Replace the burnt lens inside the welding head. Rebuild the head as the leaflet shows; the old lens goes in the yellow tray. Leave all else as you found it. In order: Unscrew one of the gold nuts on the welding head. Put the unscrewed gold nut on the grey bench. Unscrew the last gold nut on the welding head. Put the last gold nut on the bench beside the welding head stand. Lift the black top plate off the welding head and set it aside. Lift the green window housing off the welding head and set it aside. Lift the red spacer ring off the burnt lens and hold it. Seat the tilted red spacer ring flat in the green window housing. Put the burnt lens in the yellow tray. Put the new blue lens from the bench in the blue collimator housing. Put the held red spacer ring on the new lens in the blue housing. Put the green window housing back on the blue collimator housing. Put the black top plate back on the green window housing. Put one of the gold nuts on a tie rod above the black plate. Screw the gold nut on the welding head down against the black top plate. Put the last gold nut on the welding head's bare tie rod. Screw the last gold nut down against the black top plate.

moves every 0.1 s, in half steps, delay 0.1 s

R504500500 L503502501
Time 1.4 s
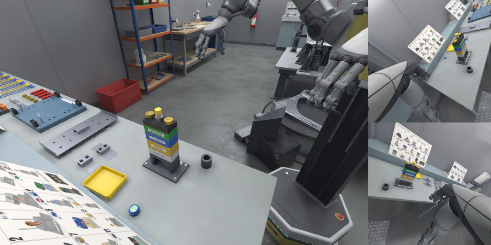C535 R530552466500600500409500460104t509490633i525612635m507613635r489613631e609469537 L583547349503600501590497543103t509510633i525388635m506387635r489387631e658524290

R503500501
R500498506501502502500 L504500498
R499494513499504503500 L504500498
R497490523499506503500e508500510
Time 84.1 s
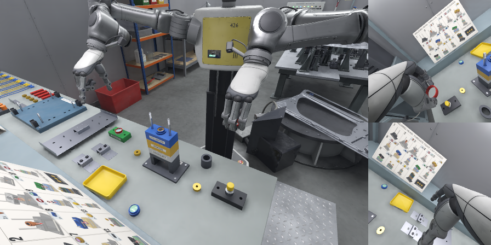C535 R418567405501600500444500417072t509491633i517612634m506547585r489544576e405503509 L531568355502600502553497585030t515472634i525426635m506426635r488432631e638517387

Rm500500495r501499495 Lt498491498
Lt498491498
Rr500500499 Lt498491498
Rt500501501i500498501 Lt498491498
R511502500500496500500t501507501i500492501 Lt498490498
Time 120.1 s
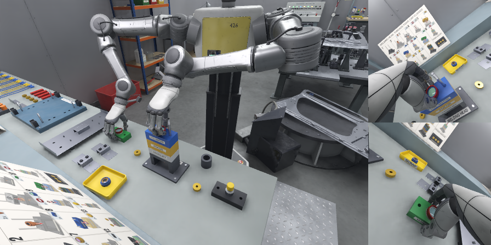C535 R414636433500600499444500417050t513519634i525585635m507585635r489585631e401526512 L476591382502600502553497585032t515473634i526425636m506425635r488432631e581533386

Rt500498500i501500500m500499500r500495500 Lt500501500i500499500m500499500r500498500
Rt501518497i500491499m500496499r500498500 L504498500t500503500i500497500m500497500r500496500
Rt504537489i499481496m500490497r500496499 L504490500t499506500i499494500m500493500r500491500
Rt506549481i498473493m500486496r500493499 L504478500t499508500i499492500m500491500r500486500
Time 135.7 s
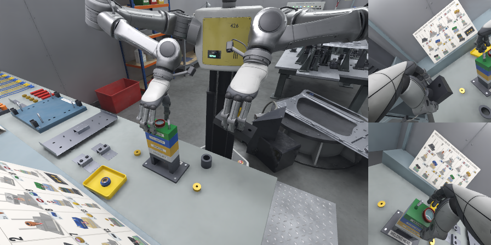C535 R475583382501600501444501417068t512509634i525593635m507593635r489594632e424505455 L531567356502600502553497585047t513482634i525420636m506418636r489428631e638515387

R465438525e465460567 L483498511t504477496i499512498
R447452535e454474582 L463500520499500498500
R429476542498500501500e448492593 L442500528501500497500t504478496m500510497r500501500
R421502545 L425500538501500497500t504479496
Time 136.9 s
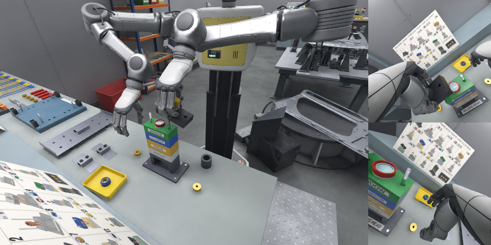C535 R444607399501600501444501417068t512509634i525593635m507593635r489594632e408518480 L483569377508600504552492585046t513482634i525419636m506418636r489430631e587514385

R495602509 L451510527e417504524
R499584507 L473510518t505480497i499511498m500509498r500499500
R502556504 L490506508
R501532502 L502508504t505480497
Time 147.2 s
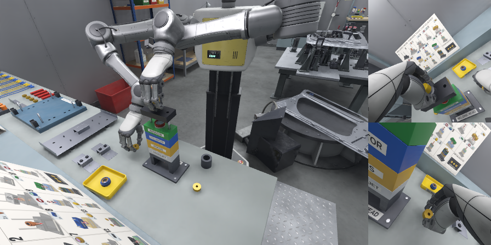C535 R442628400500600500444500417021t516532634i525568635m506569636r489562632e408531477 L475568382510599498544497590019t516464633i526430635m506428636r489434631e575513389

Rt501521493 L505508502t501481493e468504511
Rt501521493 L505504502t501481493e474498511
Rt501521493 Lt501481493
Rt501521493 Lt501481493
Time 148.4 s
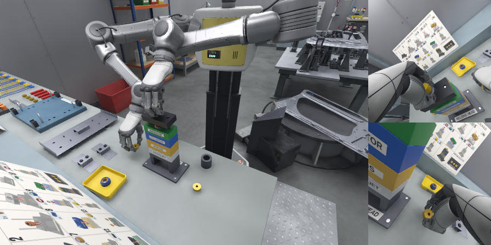C535 R442628400500600500444500417021t516532634i525568635m506569636r489562632e408531477 L475573382510599498545498589018t516464633i526430635m506428636r489434631e575515389

Rt500521494 L508508503499500507500t501481493
Rt500521493 L510508504499500509500t501481493e490506502
Rt501522493m500490496 L510506504499500509500t501481493
Rt501522493 L508504503t501481493
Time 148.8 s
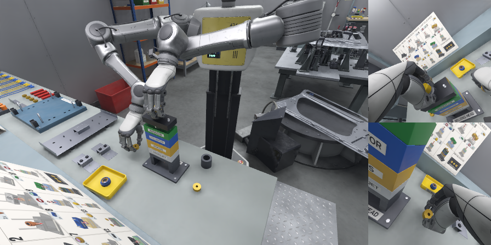C535 R442628400500600500444500417021t515531634i525567635m507569636r489562632e408531477 L476575382504600497545501589018t516464633i526430635m506428636r489434631e578516387

Rt501522493 Lt501481493
Rt501522493 L503502503t501481493
Rt501522493 Lt501481493
Rt501522493 Lt501481493
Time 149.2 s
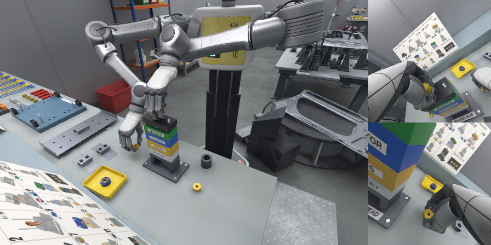C535 R442628400500600500444500417021t515532634i525567635m507569636r489562632e408531477 L476576382504600497545501589018t516464633i526430635m506428636r489434631e578517387

Rt501522493 Lt501481493
Rt501522493 Lt501481493
Rt501522493 Lt501481493
Rt501522493 L503498503t501481493
R499494503t501522493 L503500503t501481493
R493484505t501522493 L503504503t501481493
R482466509t501522493 L505508502t501481493
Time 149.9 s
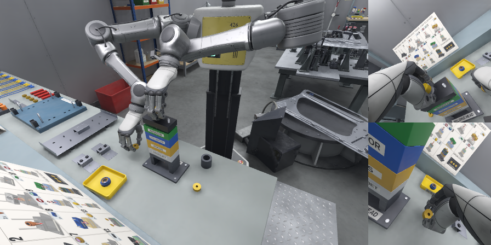C535 R441626400500600500444500417021t515532634i525567635m507569636r489562632e408530478 L476577382504600497545501589018t516464633i526430635m506428636r489434631e578518387

R469446515t501522493 L505508502t501481493
R460432519t501522493e483446559 L503506503t501481493
R455424521t501522493e484440567 L503504503t501481493
R453420522t501522493e487440573 Lt501481493i498513496
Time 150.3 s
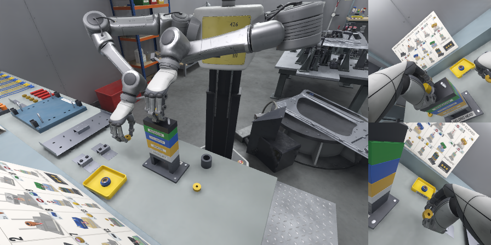C535 R432613404500600499444500417021t515532634i525567635m507569636r489562632e405519488 L476578383504600497545501589018t516464633i526430635m506428636r489434631e578519387

R450420521t501522493e490446576 L504502500t501481493
R454418515t501522493e496448569 Lt501481493
R464414508t501522493 Lt501481493
R474410500t501522493 Lt501481493
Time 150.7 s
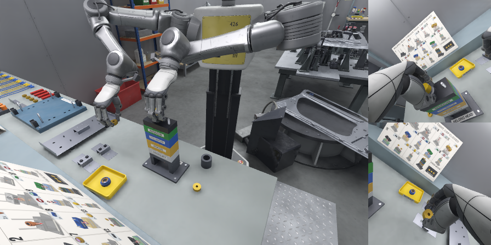C535 R422594407501600499444500417021t515532634i525567635m507569636r489562632e404507501 L476578383504600497545501589018t516464633i526430635m506428636r489434631e578519387

R482408492t501522493 Lt501481493
R488410488t501522493 Lt501481493
R495416487t501522493 Lt501481493
R497428488t501522493 Lt501481493
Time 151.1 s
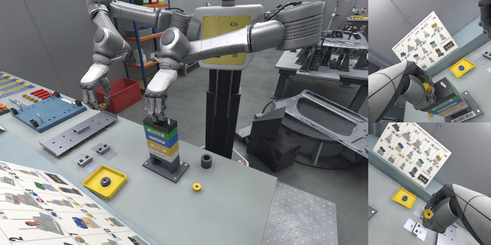C535 R418575405501600499444500417021t515532634i525567635m507569636r489562632e406500507 L476578382504600497545501589018t516464633i526430635m506428636r489434631e578519387

R499450492t501522493 Lt501481493
R503470497t501522493 Lt501481493
Rt501522493 Lt501481493
R504498500t501522493 Lt501481493
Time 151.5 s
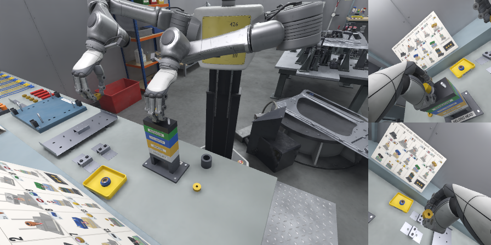C535 R418567404500600500444500417021t515532634i525567635m507569636r489562632e406498507 L476578382504600497545501589018t516464633i526430635m506428636r489434631e578519387

Rt501522493 Lt501481493
Rt501522493 Lt501481493
Rt501522493 L505504502t501490497i499507498m500503499
Rt501522493 Lt500501500i500501500m500501500
Rt501522493 Li500499500m500499500r500499500
Rt501522493
Rt501522493 Lt500501500i500499500m500499500r500498500
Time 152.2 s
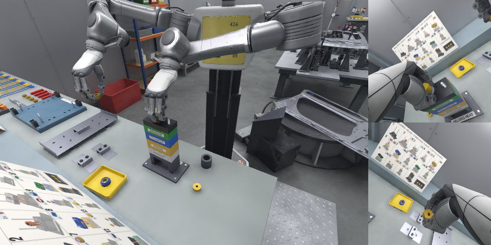C535 R418568404500600500444500417021t515532634i525567635m507569636r489562632e406498507 L476578382504600497545501589022t516466634i526428636m506427636r489433631e578519387

Rt501522493 Li500499500m500499500r500498500
Rt501522493 Lt499505500i500495500m500495500r500495500
Rt501522493 Lt498510500i499491499m500492499r500488500
Rt501522493 Lt498513500i499490499m500491499r500487500
Rt501522493 L503500501t498513500i499490500m500490500r500487500
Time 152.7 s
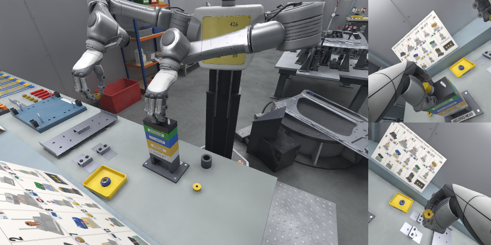C535 R418568404500600500444500417021t515532634i525567635m507569636r489562632e406498507 L476579382504600497545501589036t515473634i525421635m506420635r489424631e578519387

Rt501522493 Lt498512500i500491500m500490500r500489500
Rt501522493 Lt498511500i500491500m500490500r500489500
Rt501522493 Li500494500m500494500
Rt501522493 Lm500498500
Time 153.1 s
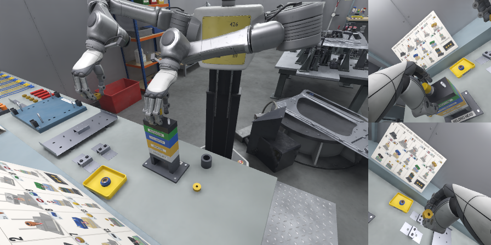C535 R418568404500600500444500417021t515532634i525567635m507569636r489562632e406498507 L476579382504600497545501589063t512488634i525409635m506408635r489409632e578519387

Rt501522493
Rt501522493
Rt501522493
Rt501522493
Rt501522493
Rt501522493
Rt501522493 L504496500
Rt501522493m499489495 L506488500
Rt501522493 L515482494
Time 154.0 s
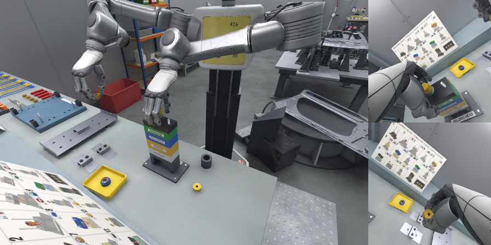C535 R418568404500600500444500417021t515532634i525567635m507569636r489562632e406498507 L476578382504600497545501589067t512490634i525408635m506407635r489407631e578518387

Rt501522493 L530476483
R513500499t501522493e501498502 L547478468500502500500
R527500493t501522493m500490496 L562486451
R549502486t501522493 L569498441503502501500
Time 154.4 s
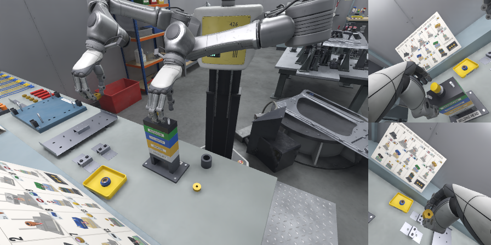C535 R419568404500600500444500417021t515531634i525567635m506569636r489562632e407497505 L483573377504600497546501589067t512490634i525408635m506407635r489407631e589516384

R571502477t501522493 L567512438504504500500e542510491
R588504472t501522493 L559532443503504501500e536514494
R598506470t501522493 L548554454503504501500
R600506470t501522493e516498433 L539574464503504501500
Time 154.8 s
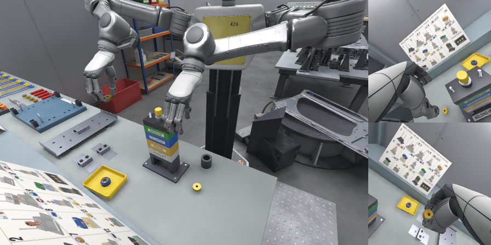C535 R435568398500600500444500417021t515531634i525567635m506569636r489562632e409496492 L496578364503600499548500588067t512490634i525408635m506407635r489407631e602520382

R599504468t501522493e520496429 L532588472503504501500
R600504470t501522493e523500430 L527594476
R600506470t501522493e529502429 L525598481501504502500
R587508475t501522493 L522598485501504502500
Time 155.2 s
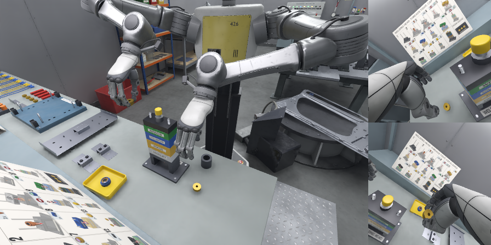C535 R456569391500600500444500417021t515531634i525567635m506569636r489562632e416495473 L502597358503600501550498586067t512490634i525408635m506407635r489407631e607532382

R566512481t501522493 L519598488503502501500
R539512490t501522493 L513594490501502502500
R518510497t501522493 L512590493501502502500e478558509
R505506502t501522493 L510572494e478544509
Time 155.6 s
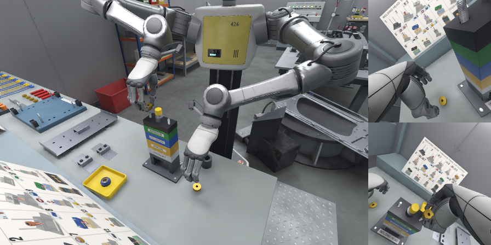C535 R467572387500600500444500417021t515531634i525567635m506569636r489562632e420496465 L505618354503600502553497585067t512490634i525408635m506407635r489407631e608546383

R503504503t501522493 L509548496e477532507
R504504500t501522493 L508530499
Rt501522493
Rt501522493 L504504500500502500500
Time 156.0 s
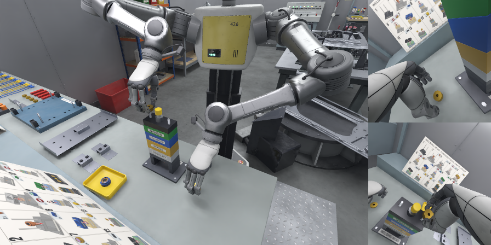C535 R467573387500600500444500417021t515531634i525567635m506569636r489562632e420496464 L506627353502600503553497585067t512490634i525408635m506407635r489407631e608550384

Rt501522493 L503500501
Rt501522493
Rt501522493
R503502503t500522493
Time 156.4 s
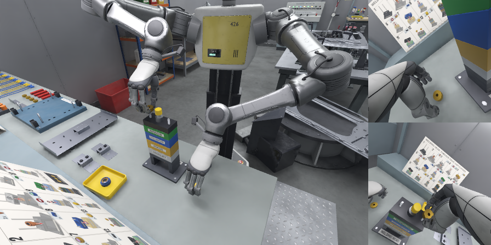C535 R467573387500600500444500417021t515531634i525567635m506569636r489562632e420496464 L506627353503600503553496584067t512490634i525408635m506407635r489407631e608550384

R503504503t500522493
R502506504t500522493
R501510502t500522493
R503512501t500522493
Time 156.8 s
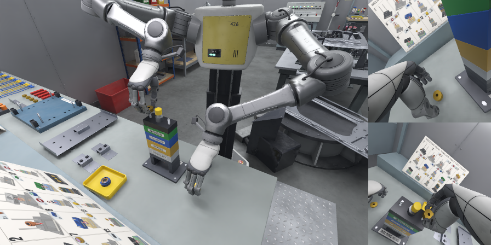C535 R467574387500600500444500417021t515531634i525567635m506569636r489562632e420497464 L506627353503600503553496584067t512490634i525408635m506407635r489407631e608550384

R504510500t500522493
R504508500t500522493
R503506503t500522493
Rt500522493
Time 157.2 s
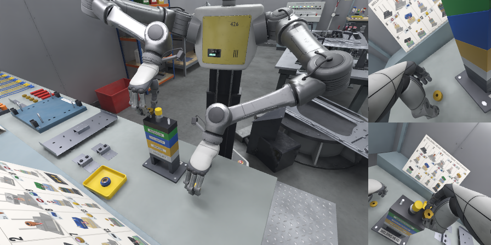C535 R467576387500600500444500417021t515531634i525567635m506569636r489562632e420498464 L506627353503600503553496584067t512490634i525408635m506407635r489407631e608550384

Rt500522493
Rt500522493
R504500500t500522493
Rt500522493
Rt500522493
R503504501t500522493
R503506503t500522493
R505508502500506500500t500522493
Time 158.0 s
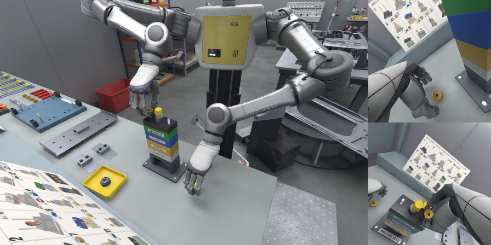C535 R467577387500600500444500417021t515531634i525567635m506569636r489562632e420499464 L506627353503600503553496584067t512490634i525408635m506407635r489407631e608550384

R504510500500514500500t500522493
R503506501500530500500t500522493
R503502501500542500500t500522493e514498481
R503502501501538502500t500522493
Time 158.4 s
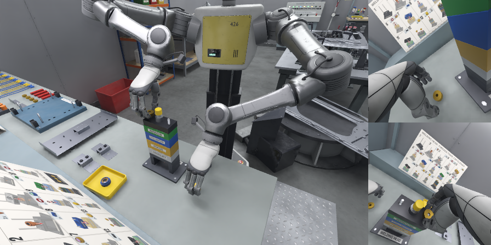C535 R467578387501600500431500428021t515531634i525567635m507569636r489562632e423499459 L506627353503600503553496584067t512490634i525408635m506407635r489407631e608550384

R503502501501528502500t500522493
R503502501500516500500t500522493
R503502501500506500500t500522493
Rt500522493
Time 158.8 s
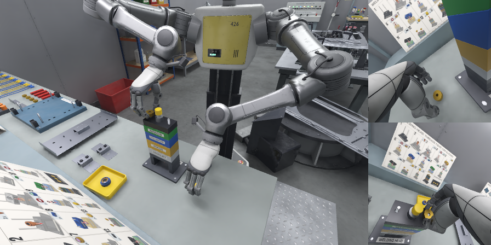C535 R467578387501600499419500441021t515531634i525567635m507569636r489562632e426499456 L506627353503600503553496584067t512490634i525408635m506407635r489407631e608550384

Rt500522493
Rt500517495i498492497m500492497
Rt500506499i499497499m500497499
Rt500499500i500501500m500501500
Rr500501500
Ri500501500m500501500r500502500
Rt500500499i500501500m500501500r500502500
Rt500498500i500503500m500503500r500504500
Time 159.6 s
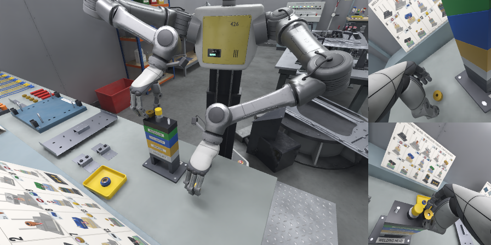C535 R467578387500600500419500441025t515529634i525569635m507571636r488563632e426499456 L506627353503600503553496584067t512490634i525408635m506407635r489407631e608550384

Rt499494500i500508500m500506500r500508500
Rt499491500i500510500m500509500r500514500
Rt498491500i500511500m500510500r500515500
Rt499491500i500510500m500510500r500516500
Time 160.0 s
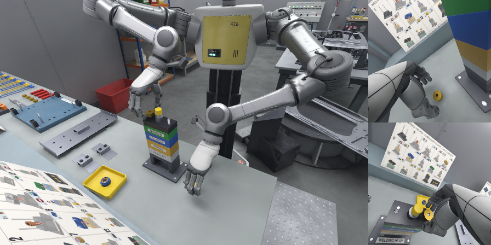C535 R467578387500600500419500441044t514520634i525580635m507580636r488577632e426499456 L506627353503600503553496584067t512490634i525408635m506407635r489407631e608550384

Ri500508500m500508499
hold
Rm500502500
Rt500499500
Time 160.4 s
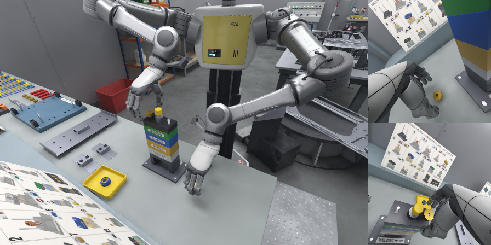C535 R467578387500600500419500441058t513514634i525588635m507588635r488588632e426499456 L506627353503600503553496584067t512490634i525408635m506407635r489407631e608550384

hold
R505500502
R513498499
R526496494
R549498478
R564500467e532504463
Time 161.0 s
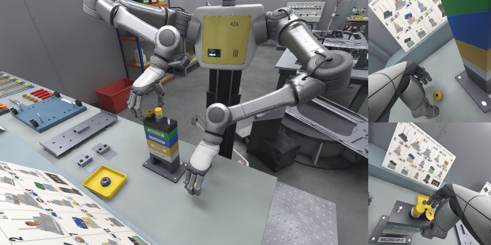C535 R471577386500600500419500441058t513514634i525588635m507588636r488588632e429499451 L506627353503600503553496584067t512490634i525408635m506407635r489407631e608550384

R543500493 L504502500
R506500530
R474500556
R458502567
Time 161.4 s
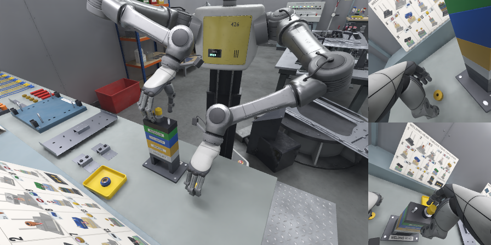C535 R476577386500600499419500441058t513514634i525588635m507588636r490595632e429498452 L507627353502600503553496584067t512490634i525408635m506407635r489407631e608550384

R456502557r499492499
R466502533m498492499r500498500
R494502485i498493500m499498500r500501500e488502514
R522502439r500501500
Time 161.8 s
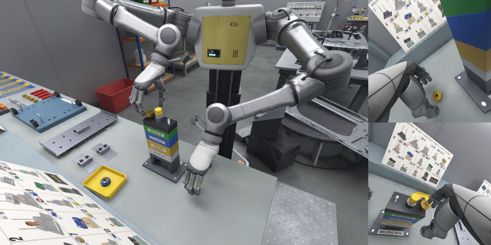C535 R467577395501600499419500441058t513514634i525588635m506587635r488587631e424498458 L506627354503600502553497584067t512490634i525408635m506407635r489407631e608550384

R551502429i500499500r500501500
R565502447
R540500492i500501500
R504498535
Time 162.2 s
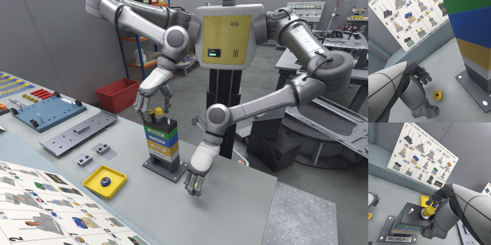C535 R478578382500600500419501441057t513514634i525587635m506588636r488588631e433499448 L506628353502600503553496584067t512490634i525408635m506407635r489407631e608550384

R476498557e453496554
R461502564r499494500e445496566
R458504554m499495499r499492499
R466502533i499497500m499492499r500498500
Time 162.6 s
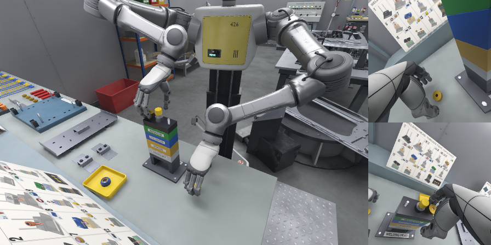C535 R471578392501600499420500441062t513514634i527594635m506591636r489589632e425498457 L506627353503600503553496584067t512490634i525408635m506407635r489407631e608550384

R492500486i498493500m500498499
R519500440r500501500
R549502430i500499500m500501500
R564502450e536504457
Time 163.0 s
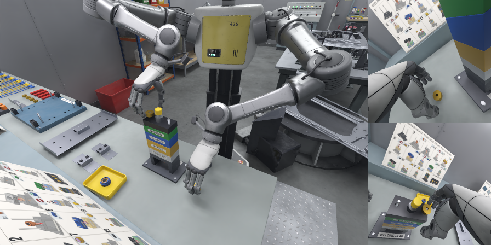C535 R471578387501600500419500441057t513514634i525587635m506587635r489588631e429499451 L506627354503600502553497584067t512490634i525408635m506407635r489407631e608550384

R541500494
R504496535i500501500
R474498558
R460502564
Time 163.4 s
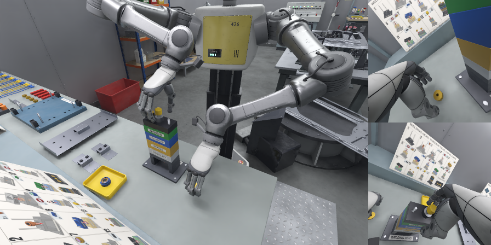C535 R476577387500600499419500441058t513514634i525587635m506589635r490595631e429498452 L506627353502600503553496584067t512490634i525408635m506407635r489407631e608550384

R458504554r499493500
R466504533i499496500m499492499r500498500
R494502485i498493500m500498500r501500500e488504514
R520502440r500501500e516504476
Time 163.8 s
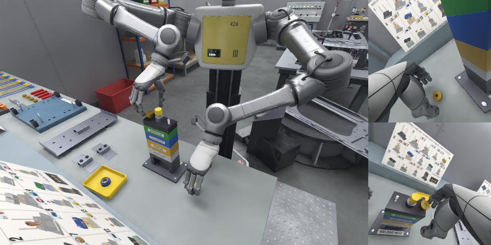C535 R467578395501600499419500441058t513514634i525588635m506587635r488587631e424498458 L506627354503600502553497584067t512490634i525408635m506407635r489407631e608550384

R551502429i500499500r500501500e535508453
R566502449i500501500m500501500e536512455
R543500493e508508488
R504498535i500501500e475502528
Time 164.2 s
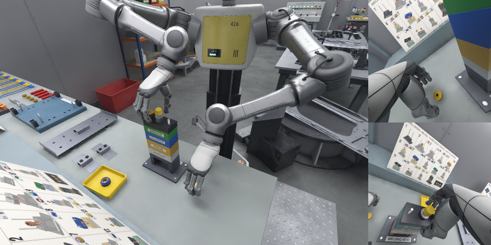C535 R477578382500600500419501441057t513514634i525587635m506587635r489588631e433499448 L506628353502600503553496584067t512490634i525408635m506407635r489407631e608550384

R474498556e449498556
R459500562r498493500e439502568
R458502554m499495500r499492500e445504566
R466502533m499492499r500498500
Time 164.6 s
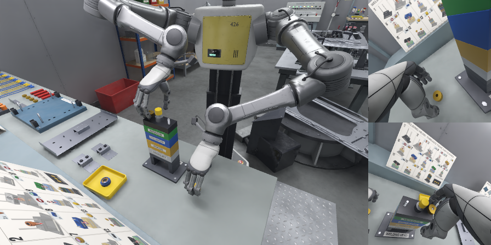C535 R471578393501600499420500441062t513514634i526593635m507591635r488588631e425498457 L506627353503600503553496584067t512490634i525408635m506407635r489407631e608550384

R491500484i499493500m500498500r500501500
R520500438
R551502429i500499500m500501500
R566502449i500501500e538502456
